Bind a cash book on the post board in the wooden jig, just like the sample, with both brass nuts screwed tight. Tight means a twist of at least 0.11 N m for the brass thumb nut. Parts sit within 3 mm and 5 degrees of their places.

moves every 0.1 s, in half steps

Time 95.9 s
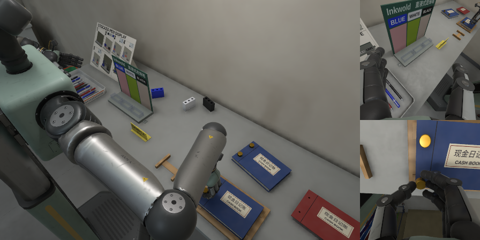C545 R519702360500600500582500442016t500484644i523510645m500518648r477511645e492611295 L359659507585551490496487401126t500576645i523426647m500426647r477426647e267642451

hold
hold
R497500500
R497500503
hold
R498498499
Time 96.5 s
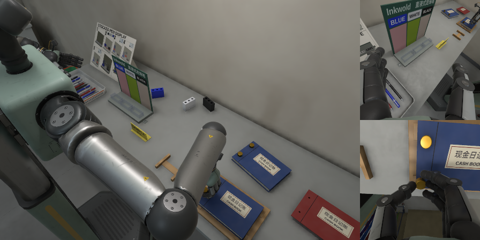C545 R519702360500600500582500442016t500484644i523510645m500518648r477511645e493611296 L359659507585551490496487401126t500576645i523426647m500426647r477426647e267642451

hold
hold
R501514493
R501528487t500505499m500488496
R499528489
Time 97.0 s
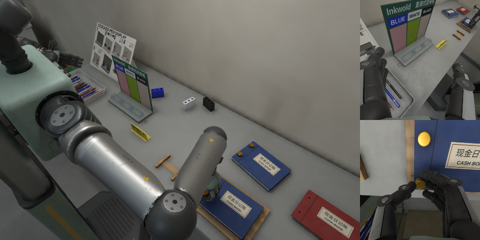C545 R519706358500600500582500442017t500483645i523510645m500518647r477511645e492611295 L359659507585551490496487401126t500576645i523426647m500426647r477426647e267642451

R500520494
R498514499
R498510499t500507498
hold
hold
hold
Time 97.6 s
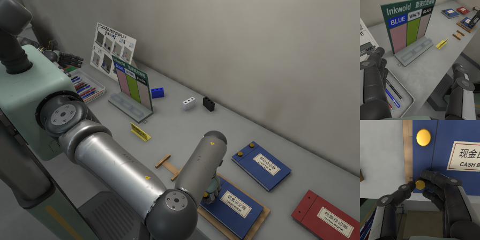C545 R519709358500600500582500442017t500483645i523510645m500517647r477511645e493611296 L359659507585551490496487401126t500576645i523426647m500426647r477426647e267642451

R498502499500502500500t500506498m500492497
R498504499500512500500t500502499m500497499
R498502499500554500500t500501500m500499500
R497502500500596500500t500501500m500499500
R497502500500614500500t500501500m500499500
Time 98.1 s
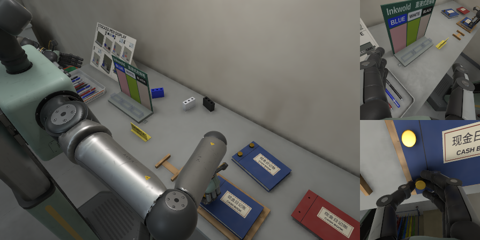C545 R519710358500600500555500416018t500482645i523510645m500518648r477511645e493611296 L359659507585551490496487401126t500576645i523426647m500426647r477426647e267642451

R497500500500618500500t500501500
R497498500499618502500
R499498502497618500500m500497499
R502498501498618499500
R500498500500618500500m500497499
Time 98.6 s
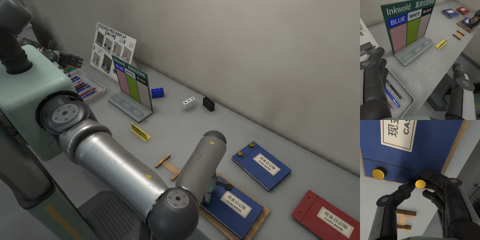C545 R519710359500600500450500414019t500482646i523510645m500519648r477511645e493611296 L359659507585551490496487401126t500576645i523426647m500426647r477426647e267642451

R500498500500618500500
R500500500498618499500m500496499
R500500500498620499500t500502499
R501498498500618500500
R500498497500618500500
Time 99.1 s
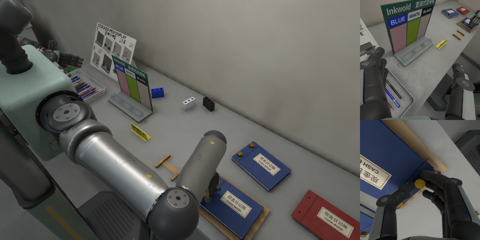C545 R519710359500600500400500506018t500482646i523510645m500517647r477511645e493611296 L359659507585551490496487401126t500576645i523426647m500426647r477426647e267642451

R500500497499620502500m500497499
R498498499499620502500t500503499
R498498499500620500500
R497498497498620499500
R497498497500616500500t500504499
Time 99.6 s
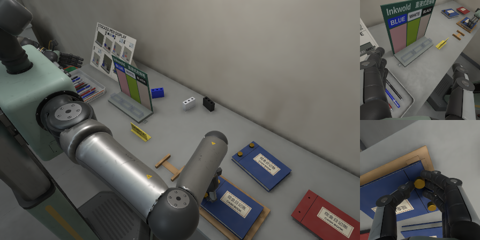C545 R520710359500600500462500593018t500481646i523510645m500517647r477511645e493611296 L359659507585552490496487401126t500576645i523426647m500426647r477426647e267642451

R498498499500616500500t500505498
R497498500500620500500
R496498499500618500500
R497498500500618500500t500505498
R496498502500620500500t500506498
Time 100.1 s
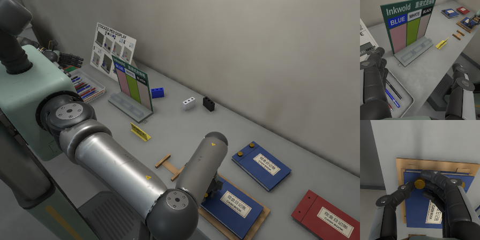C545 R519710358500600500566500575018t500482645i523510645m500517647r477511645e493611296 L359659507585552490496487401126t500576645i523426647m500426647r477426647e267642451

R497498503498618499500m500497500
R497498503498616499500
R499498502500610500500
R499498502501570498500
R500498500501526498500m500496499
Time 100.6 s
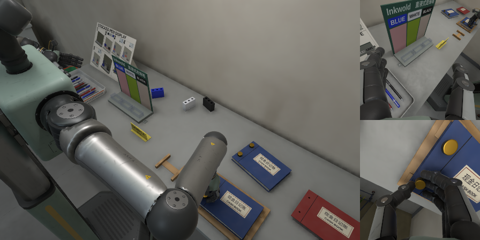C545 R519710358500600500600500490018t500482645i523510645m500518648r477511645e493611296 L359659507585551490496487401126t500576645i523426647m500426647r477426647e267642451

R500498500500504500500
hold
Rt500503499i500502500m500498498r500502500
R500498500500496500500t500499499i500505500m500502498r500505500
R500498500500486500500t500496499i500510501m500505498r500510501
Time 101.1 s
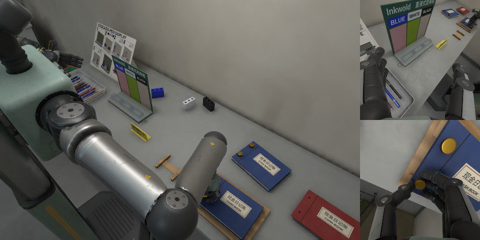C545 R519710358500600500599500490019t500482645i523512645m500518647r477513645e493611296 L359659507585551490496487401126t500576645i523426647m500426647r477426647e267642451

R500498500500448500500t500495499i500510501r500509501
R500496500500406500500t500495499m500504500
R500496500502384501500t500496500m500501500r500504500
R500496500502384501500m500500501
R499496502503382500500t500499501i500501501
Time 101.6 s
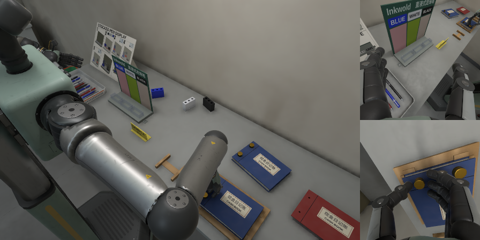C545 R519709358500600500576500565029t500476644i523521646m500523646r477522646e493611296 L359659507585551490496487401126t500576645i523426647m500426647r477426647e267642451

R497498500501384498500
R498498499500384500500i500501500
R498498499500384500500
R497500500502380501500
R497502500502380501500
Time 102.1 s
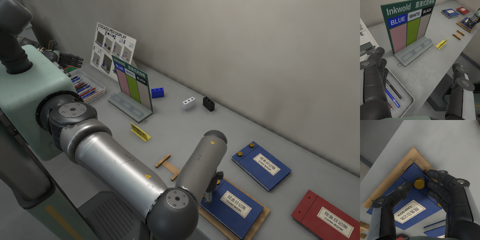C545 R519709359500600500476500597029t500476645i523522647m500522647r477523646e493611296 L359659507585551490496487401126t500576645i523426647m500426647r477426647e267642451

R498502499501382498500
R498502499501390498500
R498506499500432500500
R498512499500476500500
R498510499500496500500
